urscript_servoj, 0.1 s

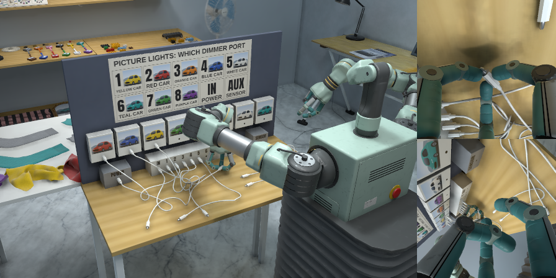R joints 106 64 -92 115 -98 70 34, 510 -223 212, 39 48 -79, -92 14 -37, 31, tips 0 28 102, 19 11 147, -18 10 146. L joints 99 24 -114 83 -104 85 -129, 560 140 23, -1 1 -100, -94 -35 0, 14, tips 0 16 132, 12 -8 132, -12 -7 132. Torso joints 280. Base. Camera -650 927 924, 76 -46 -47, -51 -86 0
servoj([1.8492, 1.1176, -1.6081, 2.0035, -1.7142, 1.2297, 0.5983]) # right
rq_move(199) # right
set_thumb([0.000, 0.028, 0.102]) # right
set_index([0.019, 0.011, 0.147]) # right
set_middle([-0.018, 0.010, 0.146]) # right
servoj([1.7242, 0.4217, -1.9841, 1.4500, -1.8125, 1.4855, -2.2496]) # left
rq_move(230) # left
set_thumb([0.000, 0.016, 0.132]) # left
set_index([0.012, -0.008, 0.132]) # left
set_middle([-0.012, -0.007, 0.132]) # left
set_torso([0.280])
set_base([0.000, 0.000, 0.0000])

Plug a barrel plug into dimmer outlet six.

servoj([1.8453, 1.1146, -1.6058, 2.0067, -1.7125, 1.2227, 0.6029]) # right
rq_move(198) # right
set_index([0.018, 0.011, 0.147]) # right
servoj([1.7322, 0.4237, -1.9822, 1.4553, -1.8119, 1.4893, -2.2443]) # left
rq_move(236) # left
set_thumb([0.000, 0.014, 0.131]) # left
set_index([0.011, -0.006, 0.131]) # left
set_middle([-0.012, -0.007, 0.131]) # left
set_base([0.000, 0.000, 0.0001])
